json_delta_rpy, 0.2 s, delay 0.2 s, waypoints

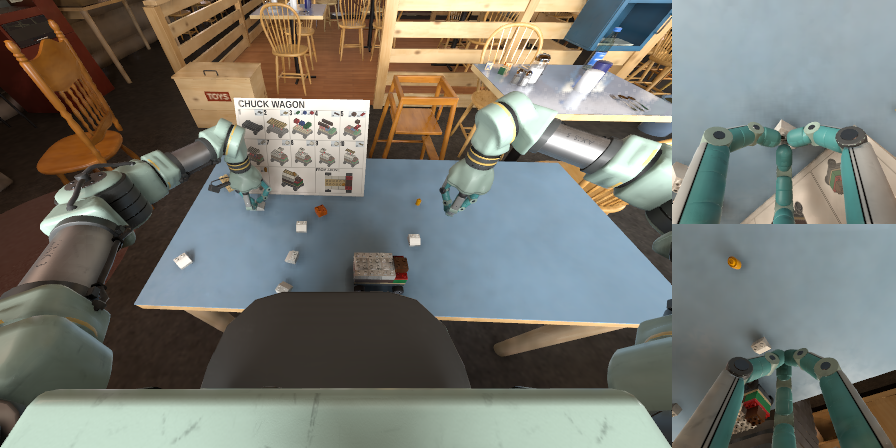R 496 -302 848, 0 0 -100, -85 -53 0, 0, tips 0 -6 146, 5 3 146, -5 3 146. L 615 265 744, 0 0 -100, 43 90 0, 9, tips 0 13 132, 11 -7 132, -11 -6 133. Base. Head 0 52. Camera 102 0 1288, 62 0 -79, 0 -100 0

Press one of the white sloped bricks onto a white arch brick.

{"right": {"position": {"x": -0.5, "y": -0.4, "z": -0.3}, "rotation": {"roll": 0.0, "pitch": 0.0, "yaw": -0.2}, "grip": 0.24, "thumb": {"thumb_x": 0.0, "thumb_y": 25.0, "thumb_z": -17.5}, "index": {"index_x": -29.0, "index_y": -17.0, "index_z": -26.0}, "middle": {"middle_x": 30.1, "middle_y": -17.5, "middle_z": -26.6}}, "left": {"position": {"x": 4.6, "y": 0.7, "z": 0.1}, "rotation": {"roll": 0.1, "pitch": 0.1, "yaw": 17.3}, "grip": 0.07, "thumb": {"thumb_x": 0.0, "thumb_y": 0.0, "thumb_z": -0.4}, "index": {"index_x": 0.3, "index_y": -0.3, "index_z": 0.3}, "middle": {"middle_x": -0.1, "middle_y": 0.1, "middle_z": 0.2}}, "head": {"pan": 0.1, "tilt": 0.0}}
